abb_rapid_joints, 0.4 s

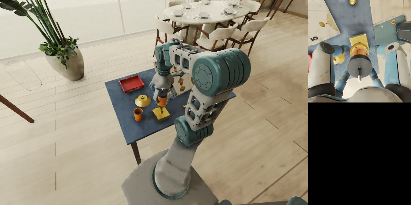R joints 63 -53 -8 123 0 65 -124, 404 -194 202, 0 0 -100, -41 91 0, 77, tips 0 -48 157, 48 0 157, 0 48 157, -48 0 157. Torso joints 556. Base. Camera 5 121 744, 54 -35 -77, -55 -84 0
MoveAbsJ [63.0,-53.3,-8.2,123.4,0.2,64.9,-123.9], vmax, fine, tool0;
g_MoveTo 77.4;
Set_thumb [0.0,-48.4,157.0];
Set_index [48.3,0.0,157.2];
Set_middle [0.0,48.0,157.3];
Set_ring [-47.7,0.0,157.0];
Set_torso [556.1];
Set_base [0.0,0.0,0.0];

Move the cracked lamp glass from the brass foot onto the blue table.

MoveAbsJ [63.0,-53.4,-8.3,123.4,0.2,64.8,-123.9], vmax, fine, tool0;
g_MoveTo 54.8;
Set_thumb [0.0,-37.4,157.0];
Set_index [37.3,0.0,157.2];
Set_middle [0.0,36.0,157.3];
Set_ring [-36.7,0.0,157.0];
